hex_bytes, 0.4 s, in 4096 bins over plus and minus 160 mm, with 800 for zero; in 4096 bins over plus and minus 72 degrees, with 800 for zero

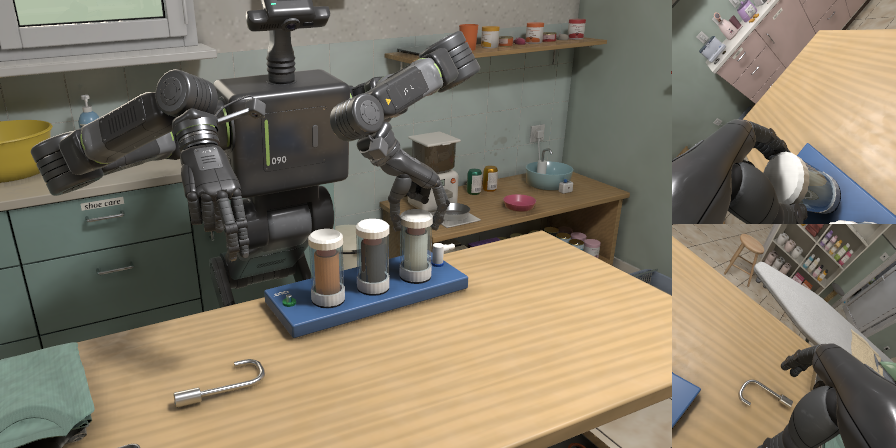R -175 374 857, 0 100 0, 41 0 -91, 90, tips 15 -6 125, 24 99 126, 7 99 126, -10 40 66, -21 39 60. L 134 436 1036, 0 100 1, -99 1 -11, 49, tips 15 -11 124, 23 -76 126, 5 -75 126, -10 -43 56, -22 -42 51. Camera 576, -1 39 92, 100 3 0

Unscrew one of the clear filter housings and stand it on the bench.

7F68008038008008001028008008008008008008008008008008008008008008007E67FC8007FF8056FEA4A7F37FE7FF800800800800800800800800800800800800
